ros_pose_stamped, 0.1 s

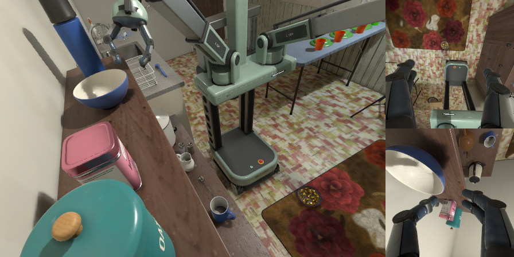R 403 -655 1516, 52 -41 -75, 29 91 -29, 46, tips 0 -32 145, 12 31 147, -12 31 147. L 682 170 1269, 0 0 -100, 0 -100 0, 126, tips 0 75 145, 12 -74 147, -12 -74 147. Camera 934 -685 1715, -69 20 -69, 43 89 -17
right_pose: {position: {x: 0.4034, y: -0.6548, z: 1.5161}, orientation: {x: 0.093, y: 0.930, z: -0.188, w: 0.300}}
right_gripper: {position: 0.0456}
right_thumb: {thumb_x: 0.0000, thumb_y: -0.0320, thumb_z: 0.1452}
right_index: {index_x: 0.0115, index_y: 0.0307, index_z: 0.1466}
right_middle: {middle_x: -0.0115, middle_y: 0.0307, middle_z: 0.1466}
left_pose: {position: {x: 0.6823, y: 0.1696, z: 1.2686}, orientation: {x: -1.000, y: 0.000, z: 0.000, w: 0.000}}
left_gripper: {position: 0.1261}
left_thumb: {thumb_x: 0.0000, thumb_y: 0.0752, thumb_z: 0.1454}
left_index: {index_x: 0.0115, index_y: -0.0741, index_z: 0.1465}
left_middle: {middle_x: -0.0115, middle_y: -0.0741, middle_z: 0.1465}

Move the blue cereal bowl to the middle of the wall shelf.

right_pose: {position: {x: 0.3931, y: -0.6618, z: 1.5152}, orientation: {x: 0.095, y: 0.931, z: -0.193, w: 0.295}}
right_gripper: {position: 0.0452}
right_thumb: {thumb_x: 0.0000, thumb_y: -0.0323, thumb_z: 0.1454}
right_index: {index_x: 0.0115, index_y: 0.0311, index_z: 0.1468}
right_middle: {middle_x: -0.0115, middle_y: 0.0311, middle_z: 0.1468}
left_pose: {position: {x: 0.6824, y: 0.1697, z: 1.2686}, orientation: {x: -1.000, y: 0.000, z: 0.000, w: 0.000}}
